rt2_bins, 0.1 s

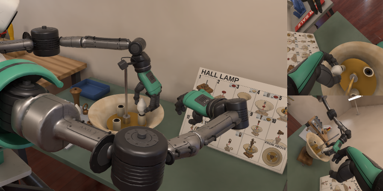R 491 -340 992, 34 47 -81, 0 87 50, 28, tips 15 25 124, 24 68 125, 6 69 125, -10 40 66, -21 39 60. L 529 -114 920, -6 34 -94, -20 92 35, 31, tips 15 -24 124, 23 -70 125, 6 -70 125, -10 -40 59, -21 -39 53. Base. Camera -200 -813 1504, 64 61 -47, 69 -72 1

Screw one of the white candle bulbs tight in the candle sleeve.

0 128 128 128 128 128 128 179 128 128 128 128 128 128 128 128 128 128 128 128 128 128 128 128 128 128 128 124 88 213 128 128 128 128 128 128 128 128 128 128 128 128 128 128 128 128 128 128
